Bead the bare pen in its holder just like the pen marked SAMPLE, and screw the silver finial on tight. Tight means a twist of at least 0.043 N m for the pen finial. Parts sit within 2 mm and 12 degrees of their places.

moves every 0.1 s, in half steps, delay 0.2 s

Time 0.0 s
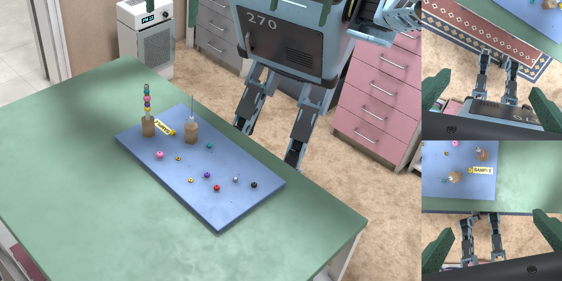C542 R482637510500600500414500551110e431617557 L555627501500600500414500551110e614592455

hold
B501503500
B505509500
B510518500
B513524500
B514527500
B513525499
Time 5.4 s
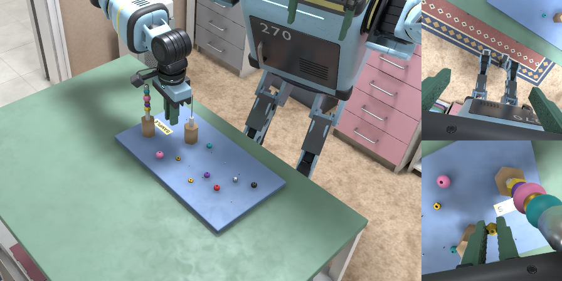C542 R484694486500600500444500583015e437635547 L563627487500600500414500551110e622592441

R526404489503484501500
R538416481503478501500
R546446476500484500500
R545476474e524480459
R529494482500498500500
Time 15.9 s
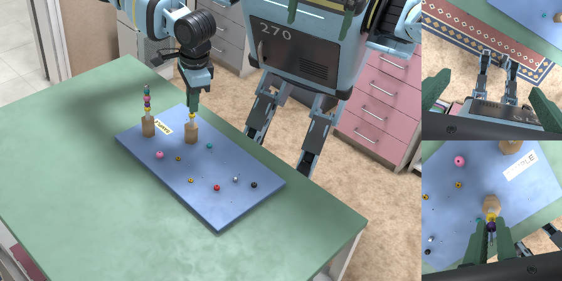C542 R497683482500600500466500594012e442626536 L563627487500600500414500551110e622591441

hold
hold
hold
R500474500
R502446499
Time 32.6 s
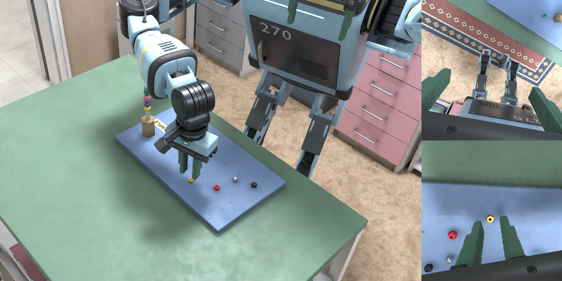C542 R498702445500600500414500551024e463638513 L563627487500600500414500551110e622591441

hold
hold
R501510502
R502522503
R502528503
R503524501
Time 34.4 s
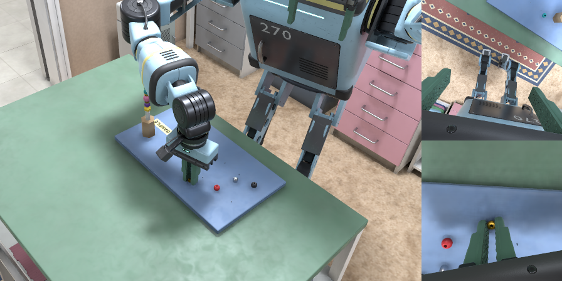C542 R498708445500600500414500550011e463641513 L563627487500600500414500551110e622591441

R500408538502496499500e470444523
R496406551502492499500
R496412561502488499500
R497420568502488499500
R498422574500488500500
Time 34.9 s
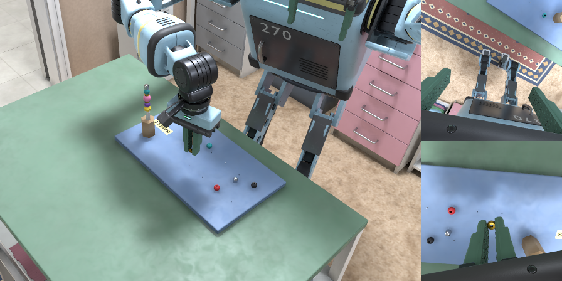C542 R498687453500600500412500548011e456629518 L563627487500600500414500551110e622592441

R495430580500488500500
R495440583502488499500
R495470571502490499500
R497496556503494501500
R500506531
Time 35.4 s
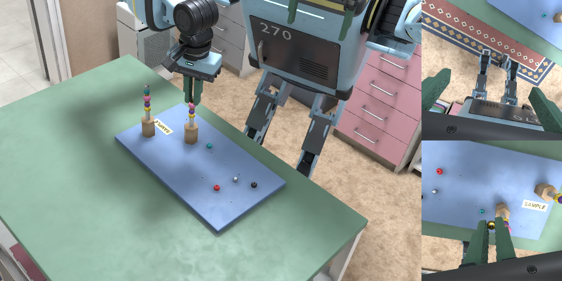C542 R497667473500600499407501538011e446619531 L563627487500600500414500551110e622592441

R501504509
hold
R500500500
hold
R499504503
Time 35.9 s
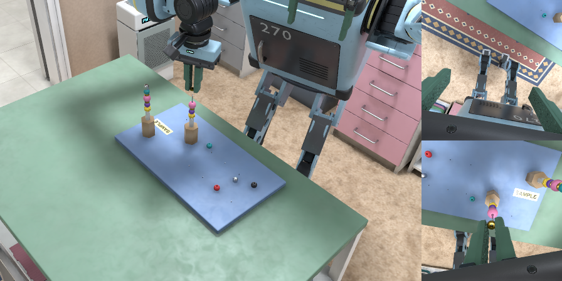C542 R497667481500600500406500535011e443619536 L563627487500600500414500551110e622592441

R500508504
R500510504
R500510504
R500512504
R501512502
R502510499
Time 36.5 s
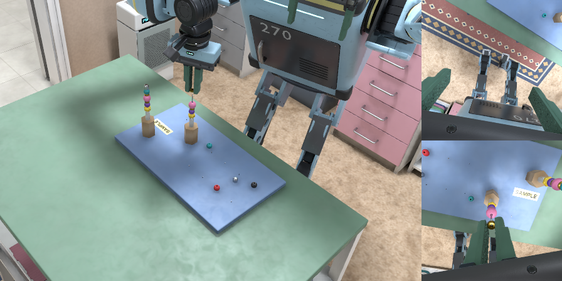C542 R497669482500600500406500535011e443620536 L563627487500600500414500551110e622591441

R502508499e500498500
R500508500e502496499
R500508500
R500506500
hold
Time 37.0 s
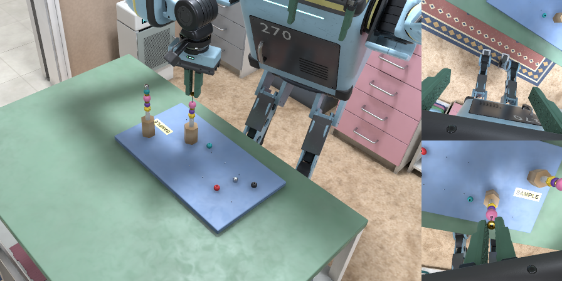C542 R497672482500600500406500535011e443621536 L563627487500600500414500551110e622592441

hold
hold
R499518498
R499532498500500500515
R499524498
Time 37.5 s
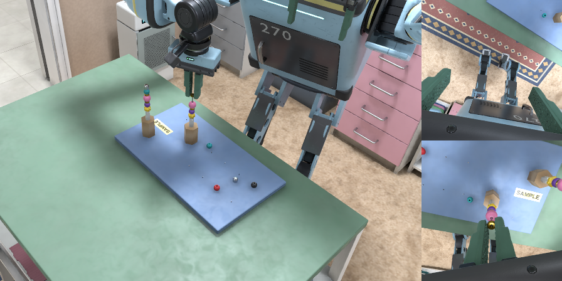C542 R497673482500600500406500535011e443621536 L563627487500600500414500551110e622592441

R500508500
hold
hold
hold
R500478500500486500500
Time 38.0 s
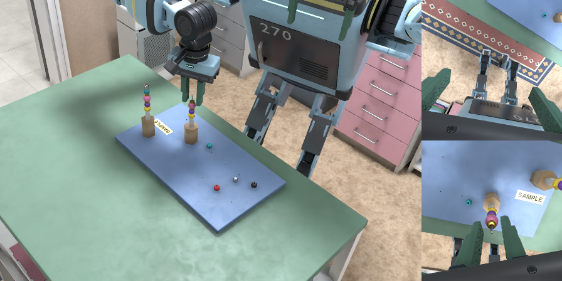C542 R497677482500600500406500535026e442624536 L563627487500600500414500551110e622592441

R502456499500472500500
R507454496500466500500
R512464493500464500500
R514478489500462500500
R517492490500462500500
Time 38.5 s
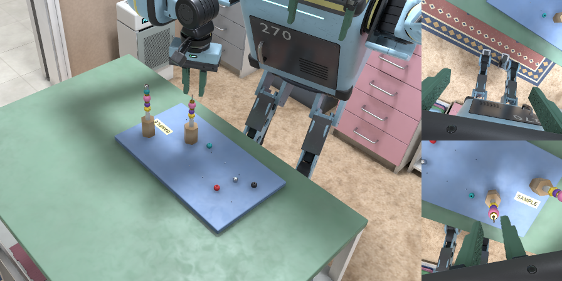C542 R498669481500600500401500515026e443621536 L563627487500600500414500551110e622592441

R519502488500462500500e513500480
R520506487500464500500e515498479
R525512487500464500500
R525518487500462500500
R521524489500462500500
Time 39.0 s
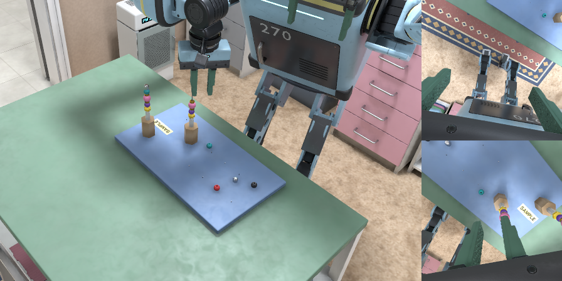C542 R503668478500600500402500480026e446620531 L563627487500600500414500551110e622592441

R519532488500466500500
R518556491500476500500
R516578492500486500500
R513592494
R505598497500498500500e504548495
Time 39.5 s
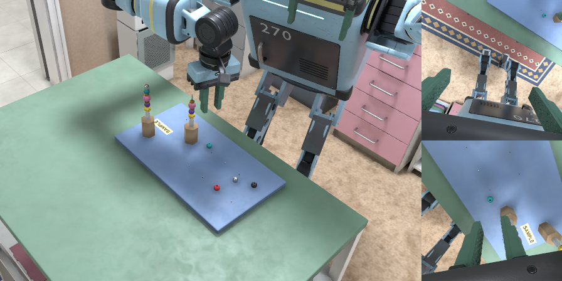C542 R509679475500600500412500452026e450625525 L563627487500600500414500551110e622592441

R500588500e502538499
R500568500e501534502
R500538500e499522503
hold
hold
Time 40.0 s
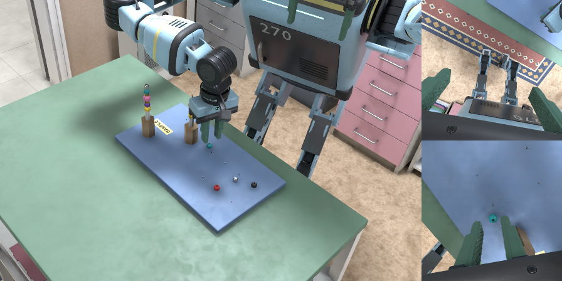C542 R510701475500600501413500451026e451637524 L563627487500600500414500551110e622592441

hold
R498512501
R497524502
R498528504
R499524503
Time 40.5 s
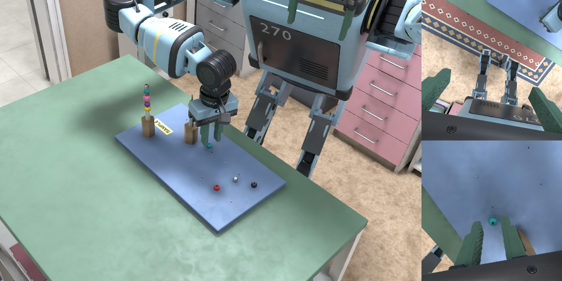C542 R510703475500600500413500451026e451639524 L563627487500600500414500551110e622592441

R498516501
hold
R500500500
R500500500500500500474
hold
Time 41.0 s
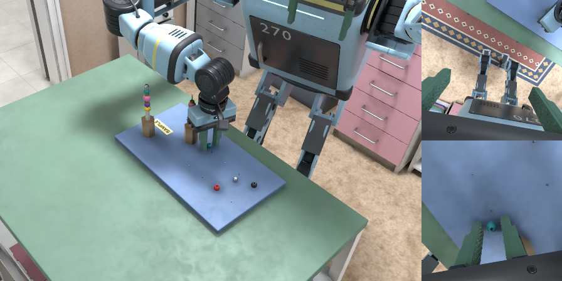C542 R509708475500600500413500451026e451642525 L563627487500600500414500551110e622592441

hold
hold
hold
hold
R500470500500508500500
R499436498500516500500
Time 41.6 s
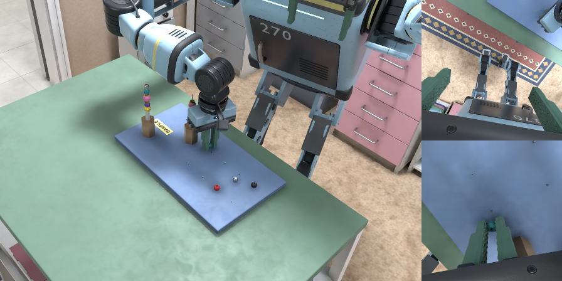C542 R509708475500600500413500451013e451642525 L563627487500600500414500551110e622592441

R501412497499522498500
R500402500500528500500
R498396501500532500500
R496400500500534500500e499442503
R494420501502536499500e499450506
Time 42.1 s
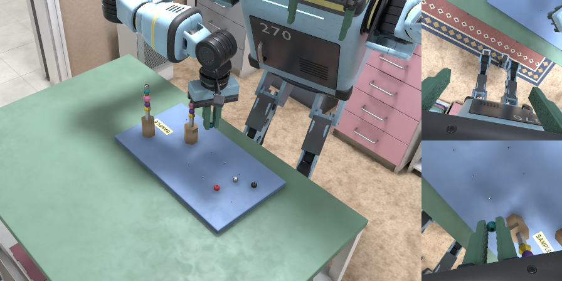C542 R509687475500600500405500469013e450633525 L563627487500600500414500551110e622592441

R490442504502536499500
R487462506500536500500
R483476506501536502500
R477482509501538502500
R470484512500536500500
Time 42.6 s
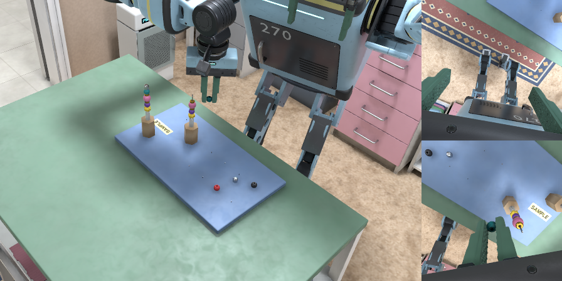C542 R507670476500600500400500502013e449622527 L563627487500600500414500551110e622592441

R459490518500526500500
R455496518500516500500
R470500512
hold
hold
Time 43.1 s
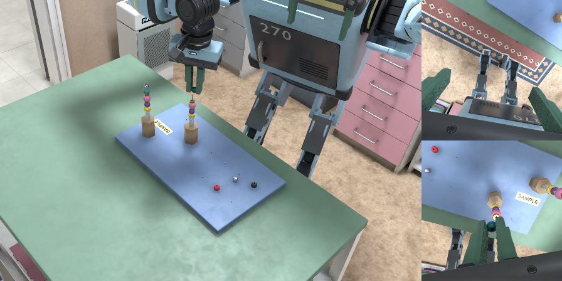C542 R497667480500600500404500527013e444620534 L563627487500600500414500551110e622592441

hold
hold
R499504503
R501506506
R503508505
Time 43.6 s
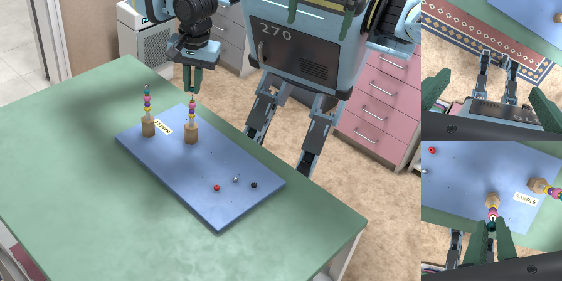C542 R497667480500600500404500527013e443621535 L563627487500600500414500551110e622592441

R502510503
R500510504
R499510503
R499510503
R501512502
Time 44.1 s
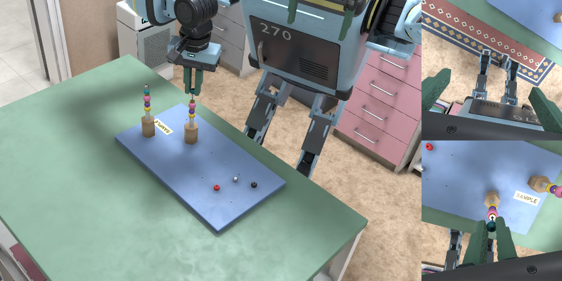C542 R497670481500600500404500527013e443622536 L563627487500600500414500551110e622592441

R500508500
hold
hold
hold
R499514498
R499524498500500500514
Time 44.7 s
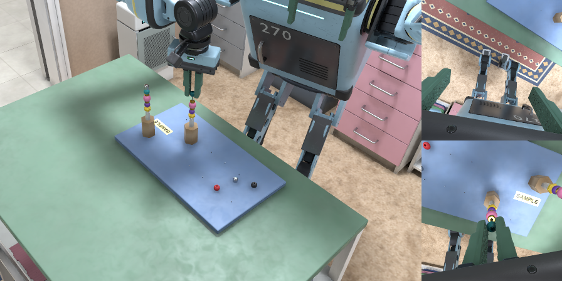C542 R497672481500600500404500527013e443623536 L563627487500600500414500551110e622592441

R497518499500500500512
hold
R500502500
hold
hold
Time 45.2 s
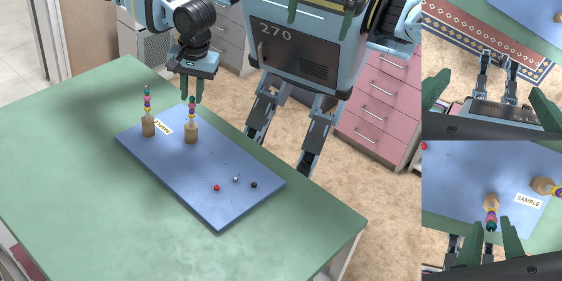C542 R497675481500600500404500527025e442625536 L563627487500600500414500551110e622592441

hold
R502470499e503480498
R507444493e509464492
R528450469e527470464
R549478442e545480439
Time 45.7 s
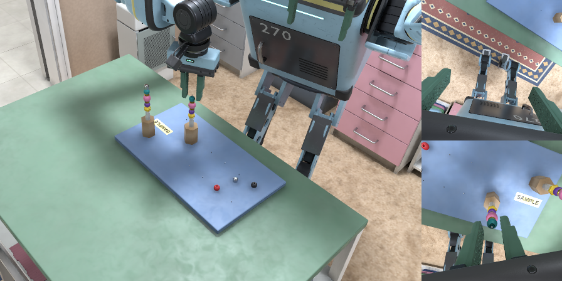C542 R497671481500600500404500527025e443624536 L563627487500600500414500551110e622592441

R560512426
R562536422
R563548423
R562550425
R557560429
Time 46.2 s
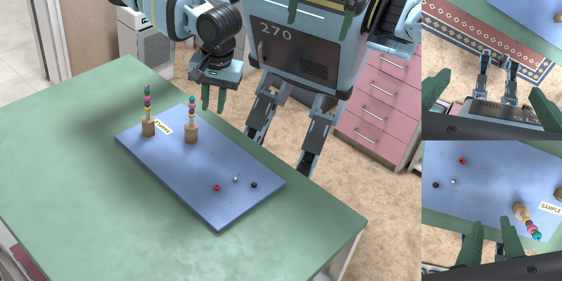C542 R511671464500600501404500527025e455620520 L563627487500600500414500551110e622591441

R553572437
R539588453
R525598468
R511588484
R502568496
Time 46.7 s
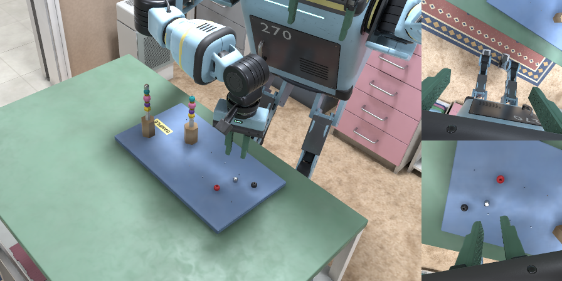C542 R525690448500600501404500527025e473630506 L564627487500600500414500551110e622591441

R498540501
hold
hold
hold
R500512500
R500522500
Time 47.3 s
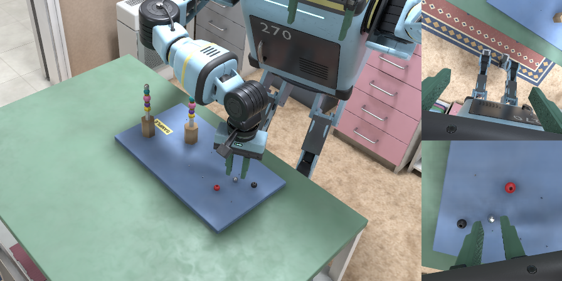C542 R525702447500600500404500527025e475638505 L563627487500600500414500551110e622591441

R500526500
R498524501
R498516501
hold
hold
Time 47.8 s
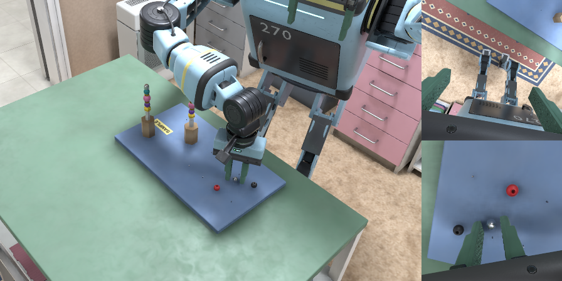C542 R525707447500600500404500527025e476641505 L563627487500600500414500551110e622591441

R502498499500500500475
hold
R500500500
hold
hold
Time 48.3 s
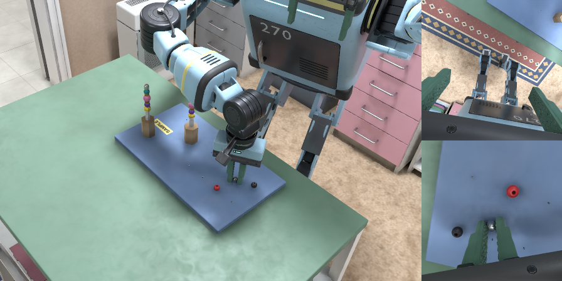C542 R525708447500600500404500527011e476641505 L563627487500600500414500551110e622591441

hold
R498472501500488500500
R498444504500476500500
R494430506500468500500
R490432513502464499500
R478426525502464499500
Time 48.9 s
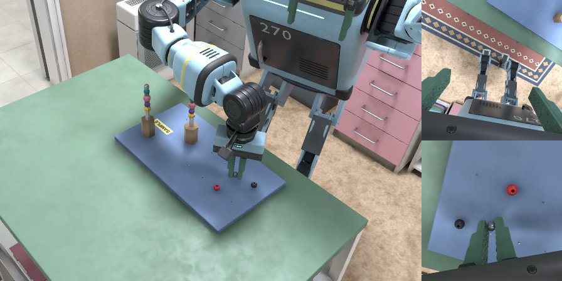C542 R525702447500600500402500518011e475638505 L563627487500600500414500551110e622591441

R469424538500466500500
R460424550500466500500
R452428563501468502500e439456549
R446432569503470501500e437458558
R443438568502470499500
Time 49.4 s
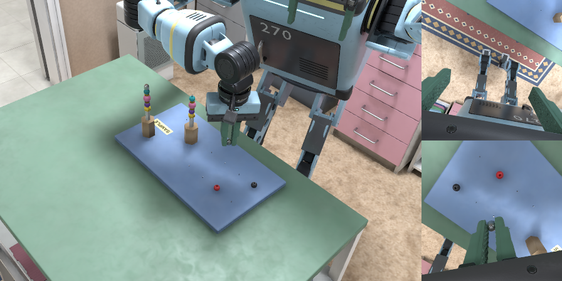C542 R518682455500600499401500485011e465628511 L563627487500600500414500551110e622591441

R443448571502470499500
R444462572503472501500
R451484561501478502500
R463502546500484500500
R479508527
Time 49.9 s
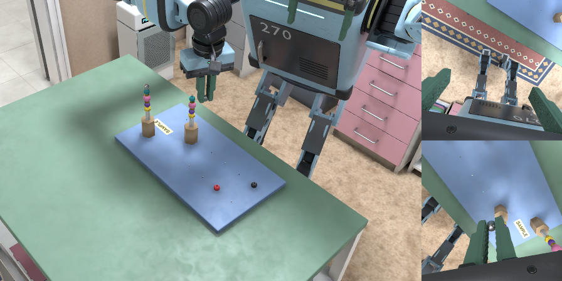C542 R503667474500600500409500458011e448620528 L563627487500600500414500551110e622591441

hold
R500502500503500501500
hold
R500502500500500500500
R498504504
